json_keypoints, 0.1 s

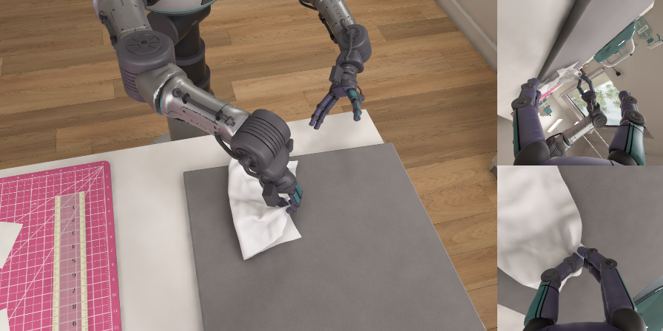R 476 -343 920, 27 15 -95, 92 23 30, 0, tips 0 -3 97, 8 2 98, -8 3 98. L 466 -133 921, 23 -93 -29, 74 -3 67, 83, tips 0 50 95, 8 -49 96, -8 -49 96. Camera 583 -679 1510, -28 51 -82, 85 52 3
{"right": {"points": [443.7, -360.8, 1033.9, 466.9, -345.1, 916.8, 485.4, -340.4, 922.8], "thumb": [0.0, -3.4, 97.2], "index": [7.6, 2.3, 97.9], "middle": [-7.6, 3.1, 97.8]}, "left": {"points": [437.9, -21.6, 956.1, 503.8, -134.3, 955.7, 427.7, -131.4, 886.1], "thumb": [0.0, 50.1, 95.4], "index": [7.6, -49.4, 96.5], "middle": [-7.6, -49.4, 96.5]}}

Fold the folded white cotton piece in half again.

{"right": {"points": [434.0, -371.9, 1040.4, 457.4, -357.0, 923.2, 476.1, -351.1, 929.5], "thumb": [0.0, 11.7, 88.9], "index": [7.6, -9.7, 91.6], "middle": [-7.6, -9.6, 91.5]}, "left": {"points": [438.0, -21.4, 956.1, 504.0, -134.1, 955.7, 427.8, -131.2, 886.1], "index": [7.6, -49.3, 96.5], "middle": [-7.6, -49.3, 96.5]}}
